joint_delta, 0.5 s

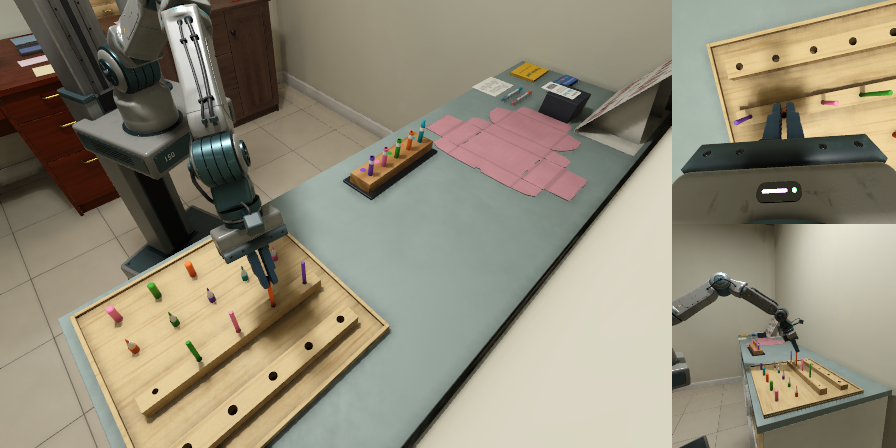R joints 9 48 -29 80 37 35 -24, 682 -308 134, 37 -18 -91, -45 -89 0, 6. Torso joints 517. Camera 942 -566 657, -30 61 -73, 89 46 2

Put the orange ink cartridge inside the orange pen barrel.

R489483487495487522516494
